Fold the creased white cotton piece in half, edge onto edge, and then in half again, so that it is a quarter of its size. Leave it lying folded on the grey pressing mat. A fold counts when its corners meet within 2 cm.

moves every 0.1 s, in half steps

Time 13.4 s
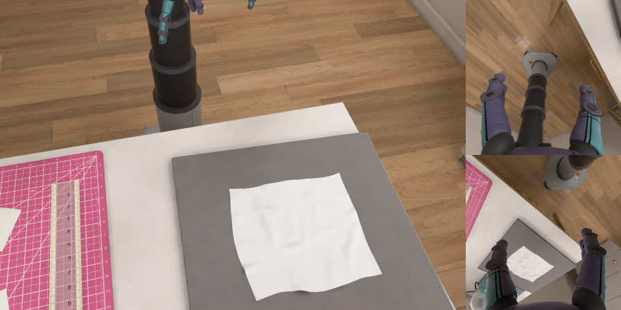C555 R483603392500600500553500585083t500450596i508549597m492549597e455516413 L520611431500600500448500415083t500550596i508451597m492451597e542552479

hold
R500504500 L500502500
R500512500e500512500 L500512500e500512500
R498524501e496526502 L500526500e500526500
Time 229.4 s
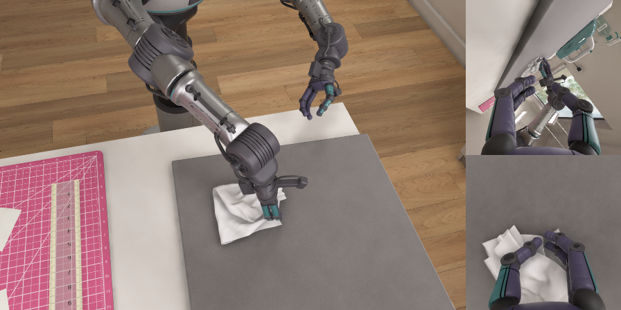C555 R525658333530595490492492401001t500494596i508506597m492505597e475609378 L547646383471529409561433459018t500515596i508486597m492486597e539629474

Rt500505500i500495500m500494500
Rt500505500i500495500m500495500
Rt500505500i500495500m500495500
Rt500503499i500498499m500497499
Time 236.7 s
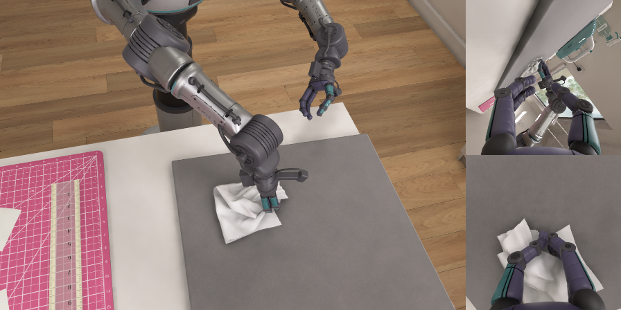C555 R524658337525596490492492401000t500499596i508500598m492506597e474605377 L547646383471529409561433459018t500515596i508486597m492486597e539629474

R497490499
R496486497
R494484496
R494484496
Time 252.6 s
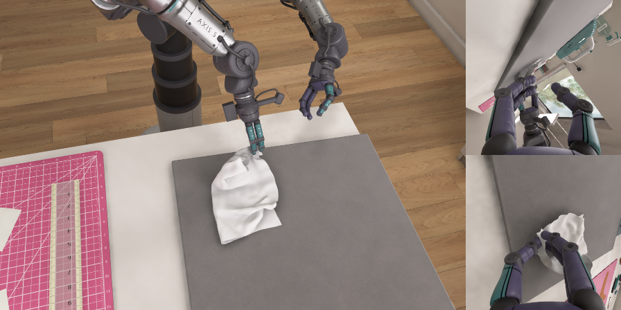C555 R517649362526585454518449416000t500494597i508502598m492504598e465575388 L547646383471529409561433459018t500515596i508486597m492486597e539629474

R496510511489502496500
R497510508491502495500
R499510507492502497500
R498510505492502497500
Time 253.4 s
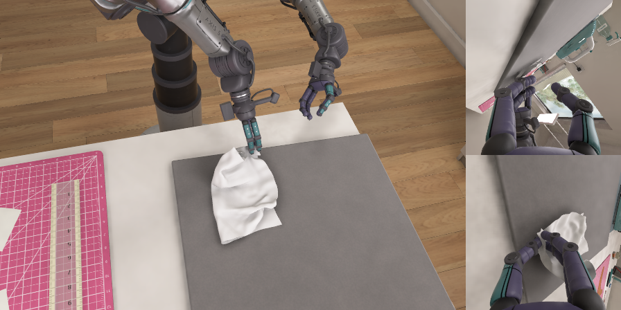C555 R516652364528579446515441421000t500494597i508502598m492504598e468575389 L547646383471529409561433459018t500515596i508486597m492486597e539629474

hold
hold
hold
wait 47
R497502504
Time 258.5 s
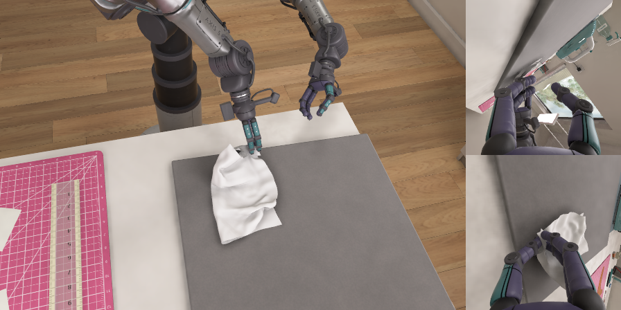C555 R516652364528579446515441421000t500495597i508502598m492504598e468575389 L547646383471529409561433459018t500515596i508486597m492486597e539629474

R498504505
R498508505
R497510508
R497512508
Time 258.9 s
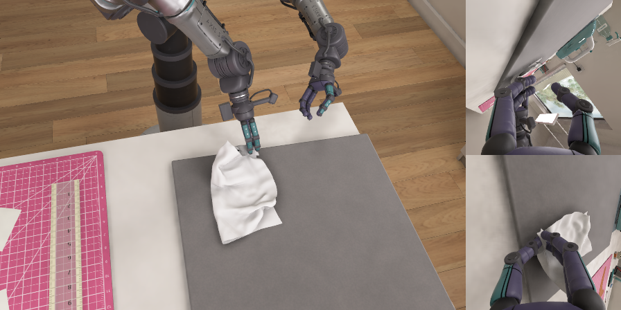C555 R515654365528579446515441421000t500495597i508502598m492504598e469576389 L547646383471529409561433459018t500515596i508486597m492486597e539629474

R497512508
R497512508
R498512505
R497510504
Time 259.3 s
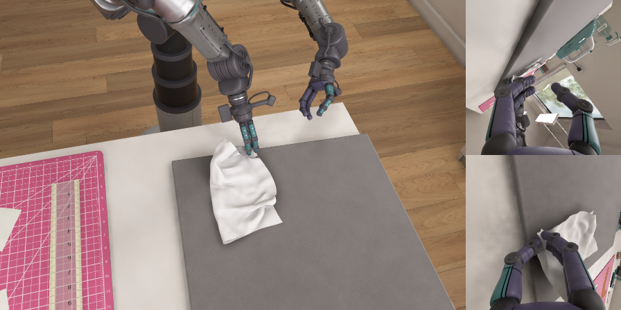C555 R515657367528579446515441421000t500495597i508502598m492504598e470577388 L547646383471529409561433459018t500515596i508486597m492486597e539629474

R499508503
hold
hold
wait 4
R500496496
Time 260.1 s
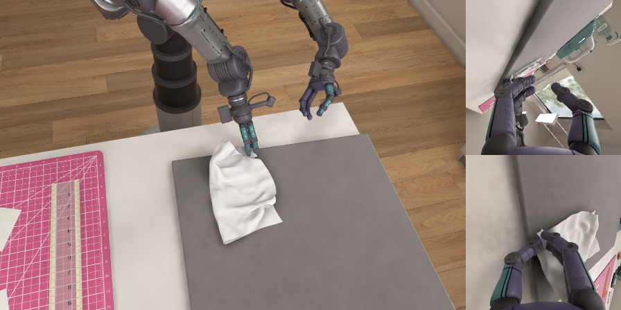C555 R515657367528579446515441421000t500495597i508502598m492504598e470578388 L547646383471529409561433459018t500515596i508486597m492486597e539629474

R501492493
R500492496
hold
hold
hold
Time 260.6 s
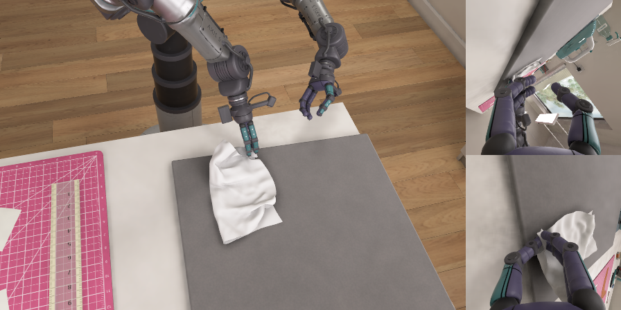C555 R515656366528579446515441421000t500495597i508502598m492504598e470578388 L547646383471529409561433459018t500515596i508486597m492486597e539629474

R500496500t500515492i500489494m500488494
R500494500t500504496i500499497m500498497
R501490502t500492499i500511499m500509499
R499486503t500487499i500514499m500513498
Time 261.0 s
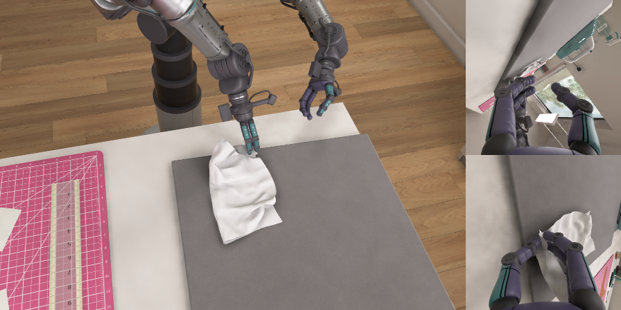C555 R515655366528579446515441421004t500492596i508507597m492508597e469577388 L547646383471529409561433459018t500515596i508486597m492486597e539629474

R499482503t500486500i500515500m500513500
R501478502t500492500i500508500m500508500
R501480497503500501500t500497500
R501482493507500501500m500501500e493486510
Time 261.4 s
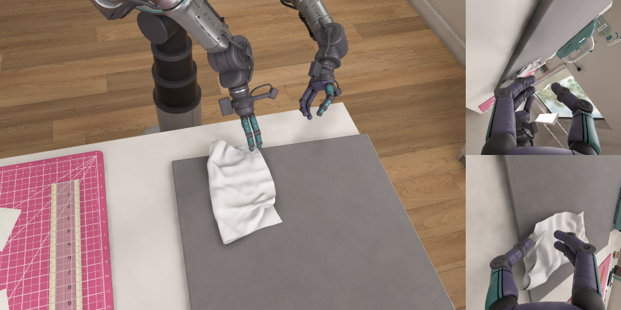C555 R515650366528580447515442420025t500481596i508518597m492518597e467574390 L547646383471529409561433459018t500515596i508486597m492486597e539629474

R501484488510500502500
R502482486512500501500
R504484480511500499500
R505486473512500501500
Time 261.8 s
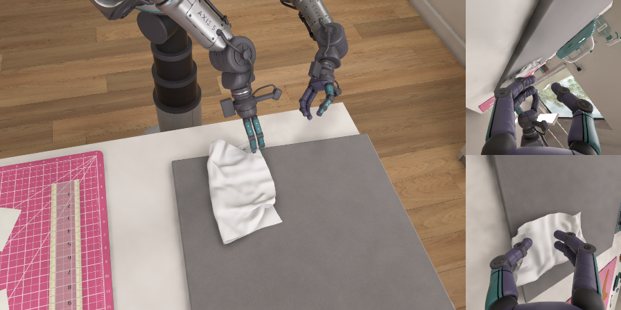C555 R516647362527585454515449415025t500481596i508518597m492518597e465572390 L547646383471529409561433459018t500515596i508486597m492486597e539629474

R505488469514500502500
R507490464514500502500
R507492459514500502500
R507496459516498501500
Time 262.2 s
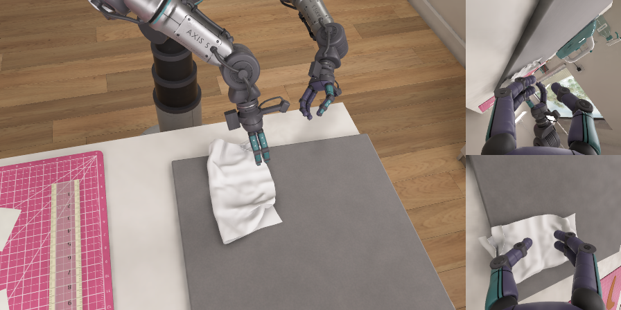C555 R518645354526590464516460410025t500481596i508518597m492518597e461577384 L547646383471529409561433459018t500515596i508486597m492486597e539629474

R507502457516498501500
R507504457514500502500
R507504459514500502500
R508506461514498502500
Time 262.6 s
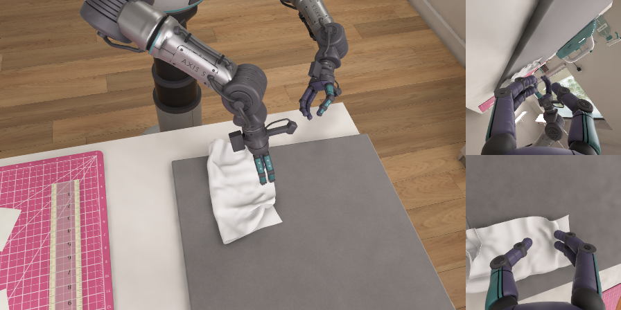C555 R520646345524594476517471406025t500481596i508518597m492518597e462586379 L547646383471529409561433459018t500515596i508486597m492486597e539629474

R507510464513498500500
R507512468513500500500
R505512473512500501500
R503512479510500502500
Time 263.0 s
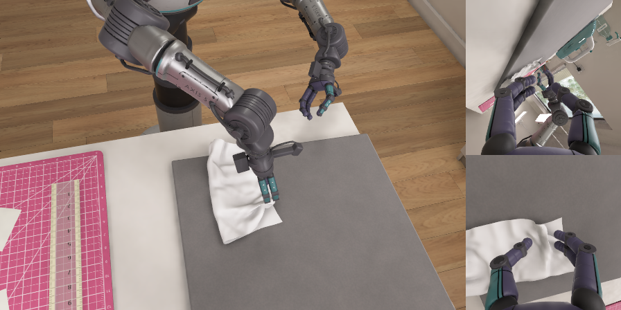C555 R521649338524596485518481403025t500481596i508518597m492518597e467595377 L547646383471529409561433459018t500515596i508486597m492486597e539629474

R501510484510500502500
R502508490507500501500
R502504495504500500500
hold
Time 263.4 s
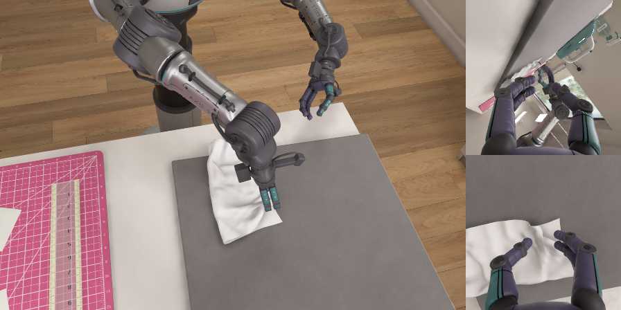C555 R521651336523597490518486403025t500481596i508518597m492518597e471600377 L547646383471529409561433459018t500515596i508486597m492486597e539629474

hold
R498506501500498500500
R498512501500496500500
R497514499503496501500
